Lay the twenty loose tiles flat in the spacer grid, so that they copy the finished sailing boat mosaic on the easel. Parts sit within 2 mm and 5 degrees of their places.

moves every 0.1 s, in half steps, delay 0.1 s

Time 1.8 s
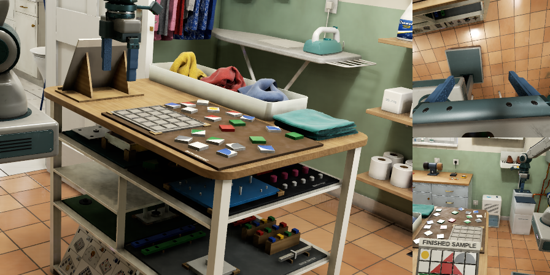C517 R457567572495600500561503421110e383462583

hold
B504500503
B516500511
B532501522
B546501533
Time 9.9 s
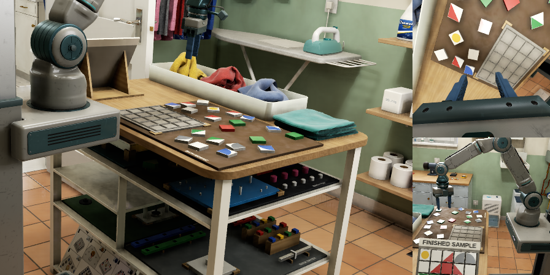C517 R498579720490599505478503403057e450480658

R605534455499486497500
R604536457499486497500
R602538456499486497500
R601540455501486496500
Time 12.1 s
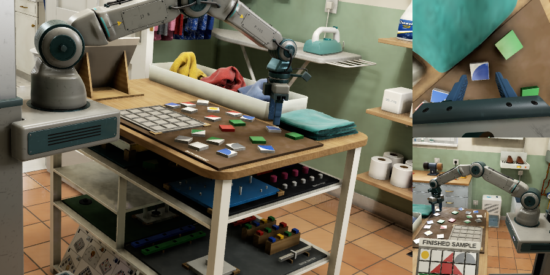C517 R566620690496600502514503401057e494525654

R506534506
R505528503
R501514503
R502504501
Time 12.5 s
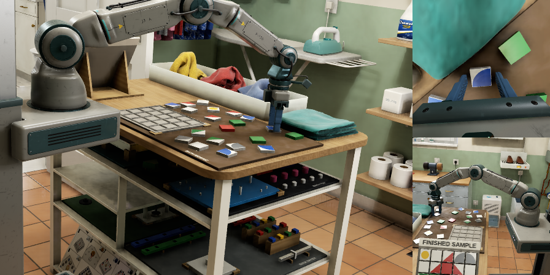C517 R567625691495600503514503401057e496529655

hold
hold
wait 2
R500500500500500500480
hold
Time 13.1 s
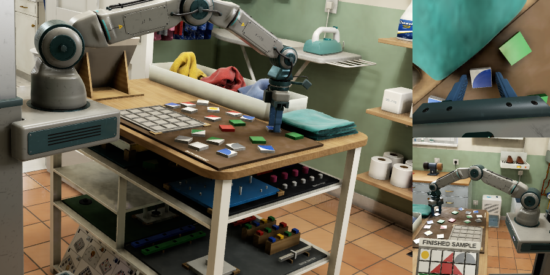C517 R567625691495600503514503401057e496529655

hold
hold
R498498499
R494488501
R486476500498498499500
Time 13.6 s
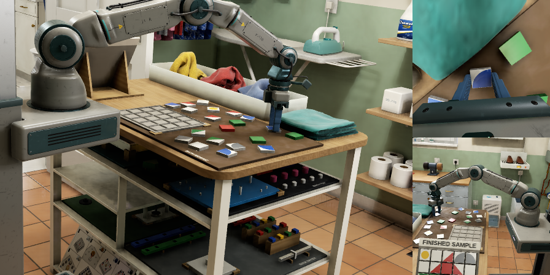C517 R567625691495600503514503401041e496529655

R461462505498494499500
R431458506500490500500
R408458508500488500500
R398466508500486500500e451408491
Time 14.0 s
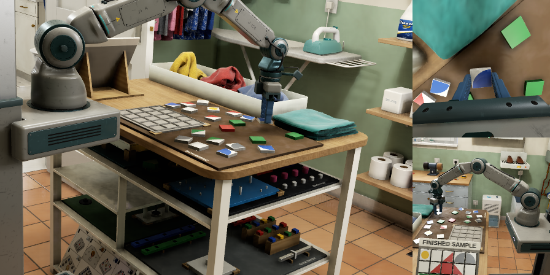C517 R555617692496600502520503402041e488513654

R392474509499484502500
R391480508499482502500
R388482509499482502500
R387484510499484502500
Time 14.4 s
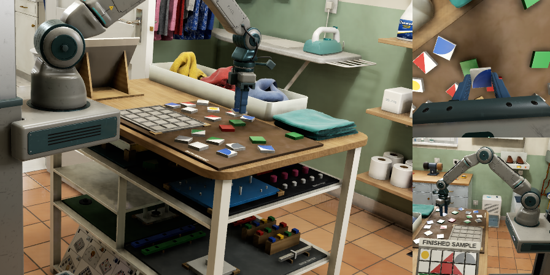C517 R533612694496600501532503405041e477497653

R388488512499484502500
R387492513500484500500
R388494512500484500500
R388494512502484501500
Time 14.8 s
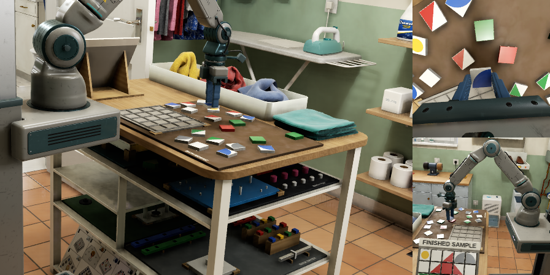C517 R510611696496600501542502409041e466487654

R388496512501484503500
R390500510499484502500
R388502512499482502500
R388504512500482500500
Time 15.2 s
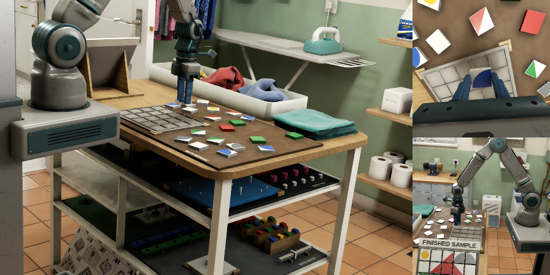C517 R487610698495600500553503415041e455481655

R388506509500484500500
R388510509500484500500
R390512510499484502500
R391518511499484502500
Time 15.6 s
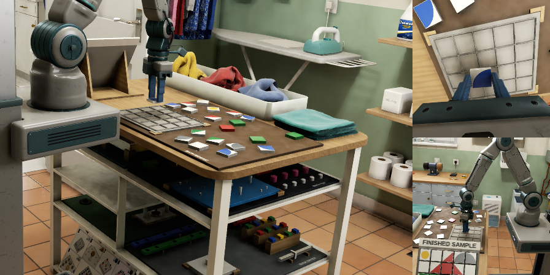C517 R464612700495600499562502422041e445477658

R397524510500486500500
R408530508500490500500
R439532505
R470528501
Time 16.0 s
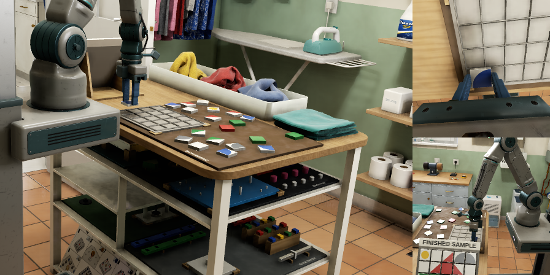C517 R447617702495600499568502426041e439478663

R490518500
R497506501
hold
hold
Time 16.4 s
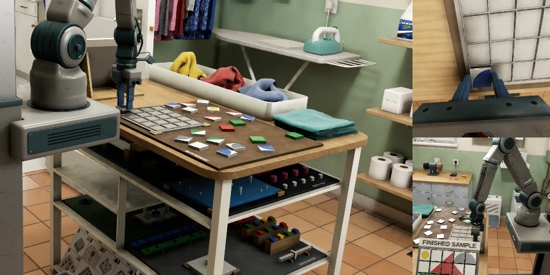C517 R445620702495600499568502426041e437480667

R501510498
R499518497502498501500
R498520499
R500514500
hold
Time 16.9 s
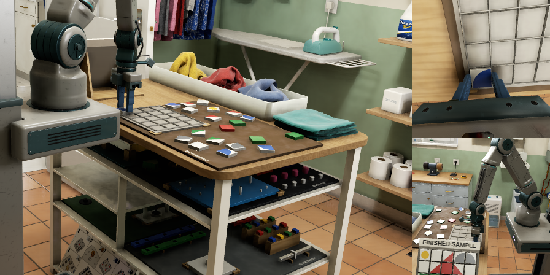C517 R445623702495600499568503427041e439482670

hold
hold
R501502498500500500516
hold
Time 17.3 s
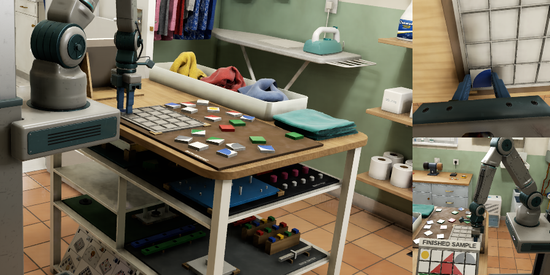C517 R445624702494600500568503427046e439482670

R500502500
hold
R501492503
R505480503498500499500
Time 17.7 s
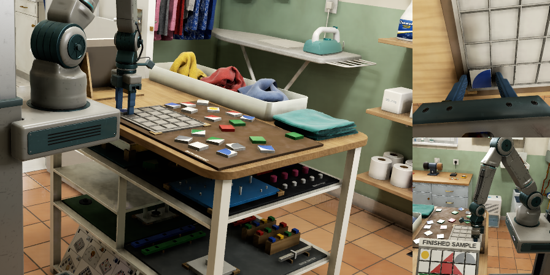C517 R445624702494600499568503427057e439482670

R516466516498498499500
R536454536500494500500e517488471
R557454558500490500500e532498478
R571464570500488500500
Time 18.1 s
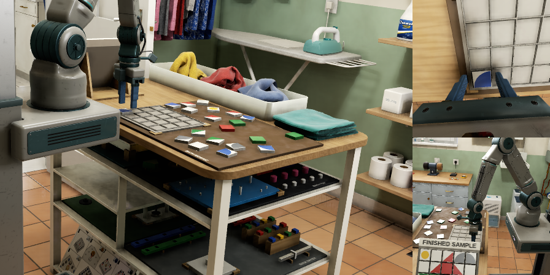C517 R450617707495600499570503429057e442480665

R576480578500488500500
R578490581500490500500
R581500581500490500500
R579510580500488500500
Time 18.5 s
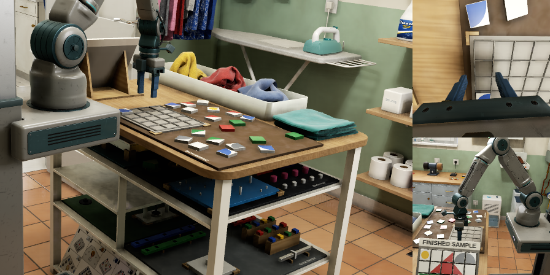C517 R463613720495600498575503434057e448484668

R575524575501488498500
R568536568501490498500
R550542551501492498500
R529538529
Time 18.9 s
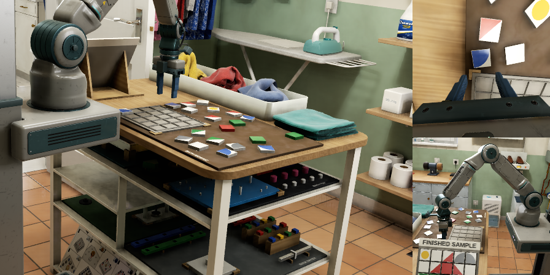C517 R480618737495600497580502440057e459499678

R512526511
R503512502
hold
hold
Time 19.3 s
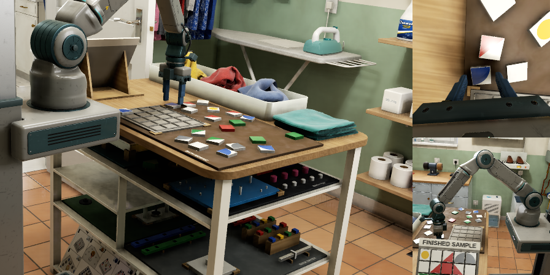C517 R482623739495600498581502441057e460502680

hold
R500506500
R500514500502500501500
R500516500
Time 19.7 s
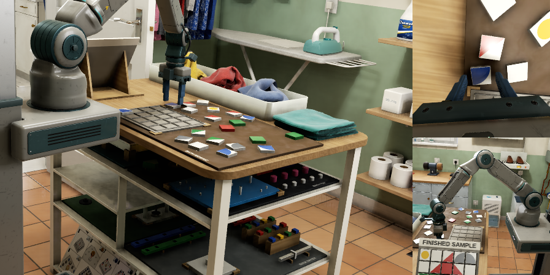C517 R482623739496600498581502441057e460503680

R501512498
hold
hold
R500500500
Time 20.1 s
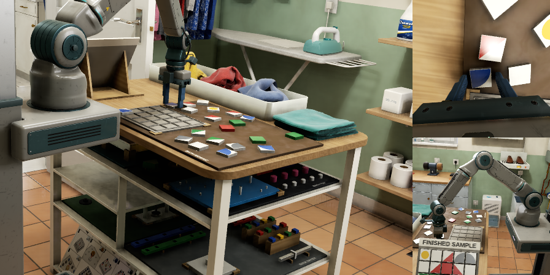C517 R482625739495600499581503441057e461504680

hold
R500500500500500500480
hold
hold
hold
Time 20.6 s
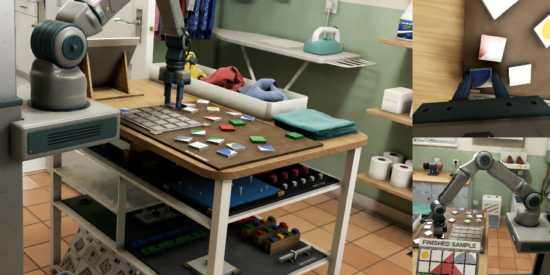C517 R482625739495600499581503441041e461504680

R498498499
R498486496500498500495
R494472491498490499500
R481454468498468499500
R463446444500444500500
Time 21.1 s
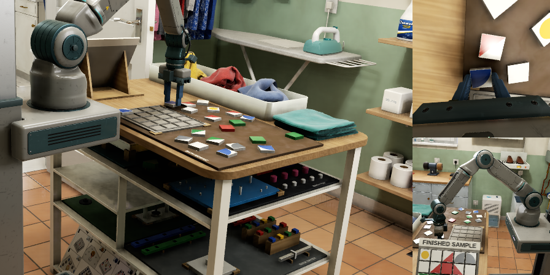C517 R481622738496600498584502446041e460499677

R449450422500428500500
R442462410499422502500e493440428
R438478405499420502500e492448430
R436488401499420502500e489454434
